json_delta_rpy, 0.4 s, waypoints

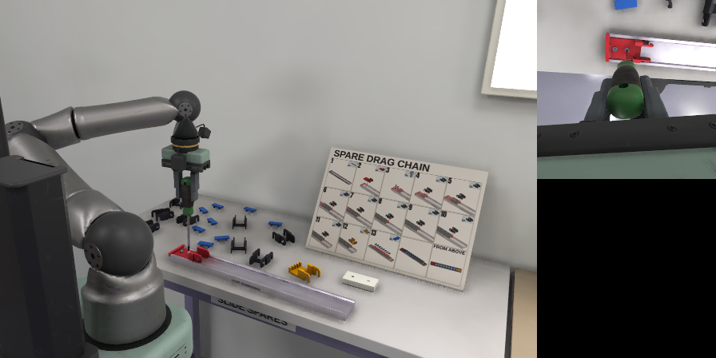R 379 120 188, 0 1 -100, 15 -99 -1, 32. Base. Camera -469 -567 603, 83 45 -32, 48 -88 2

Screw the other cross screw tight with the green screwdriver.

{"arm": {"rotation": {"roll": -0.2, "pitch": -0.2, "yaw": 41.7}, "grip": 0.20}, "base": {"forward": 0.0, "left": -0.5, "turn_left": 0.0}}
